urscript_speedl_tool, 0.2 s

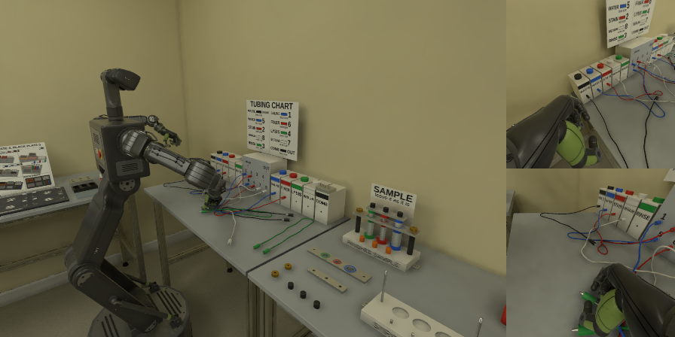R -250 593 1294, -44 90 4, 15 3 99, 10, tips 19 29 106, 18 65 108, 6 43 74, -10 41 65, -22 39 59. L -525 376 1774, 18 90 -40, -92 0 -40, 17, tips 17 -24 106, 17 -69 108, 6 -44 74, -10 -40 66, -22 -39 59. Base. Camera 1445, 0 28 96, 100 1 0

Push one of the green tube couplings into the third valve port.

speedl(in_tool([-0.004, 0.002, 0.000, -0.08, -0.05, -0.04]), a=5) # right
rq_move(228) # right
set_thumb([0.000, 0.000, 0.000]) # right
set_index([0.000, 0.000, 0.000]) # right
set_middle([0.000, 0.000, 0.000]) # right
set_ring([0.000, 0.000, 0.000]) # right
set_little([0.000, 0.000, 0.000]) # right
speedl(in_tool([-0.004, -0.001, 0.000, 0.00, 0.00, 0.00]), a=5) # left
rq_move(210) # left
set_thumb([0.000, 0.000, 0.000]) # left
set_index([0.000, 0.000, 0.000]) # left
set_middle([0.000, 0.000, 0.000]) # left
set_ring([0.000, 0.000, 0.000]) # left
set_little([0.000, 0.000, 0.000]) # left
set_base([0.000, 0.000, 0.00])
